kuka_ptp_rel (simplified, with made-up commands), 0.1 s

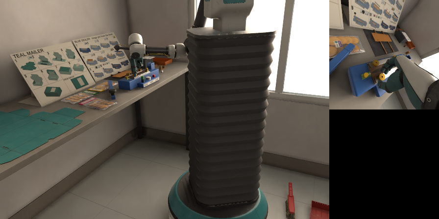R joints 9 3 87 -34 -93 85, 410 -355 867, 1 1 -100, 3 -100 -1, 28, tips 15 25 125, 24 69 125, 6 69 126, -10 40 66, -22 39 59. Torso joints 459. Base. Camera 397 1229 1277, -9 -92 -38, -99 12 -5

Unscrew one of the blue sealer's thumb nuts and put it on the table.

PTP_REL {A1 -0.29, A2 0.01, A3 0.35, A4 -0.10, A5 0.40, A6 -0.66}
GRIP(17.1)
SET_thumb({thumb_x -0.4, thumb_y -3.0, thumb_z 1.3})
SET_ring({ring_x 0.0, ring_y 0.0, ring_z 0.9})
